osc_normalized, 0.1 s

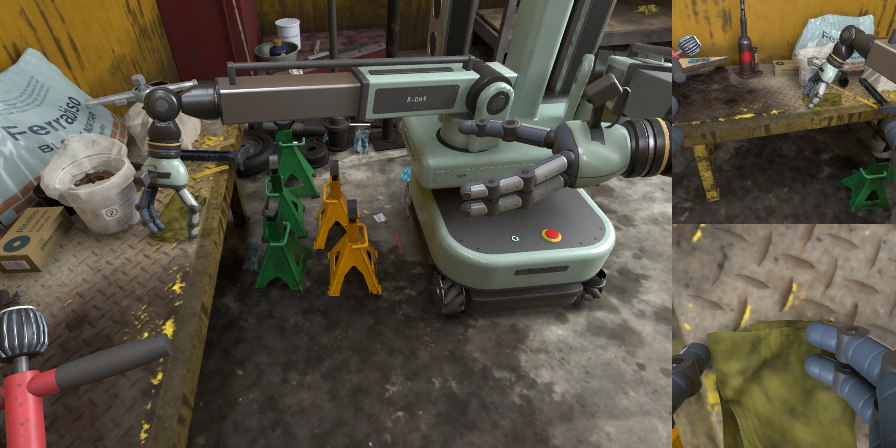R 285 -871 472, 39 -18 -90, -26 -96 8, 61, tips 0 -56 146, 12 22 147, -12 21 147. L 540 -370 760, -27 -95 -18, -96 28 0, 126, tips 0 75 145, 12 -74 147, -12 -74 147. Camera 916 -546 1024, -73 3 -68, 8 100 -4

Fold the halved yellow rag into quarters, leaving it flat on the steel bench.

[0.000, 0.000, 0.000, 0.000, 0.000, 0.000, 0.03, 0.000, 0.000, 0.000, 0.000, 0.000, 0.000, 0.000, 0.000, 0.000, 0.000, 0.000, 0.000, 0.000, 0.000, 0.000, -1.00, 0.000, 0.000, 0.000, 0.000, 0.000, 0.000, 0.000, 0.000, 0.000]
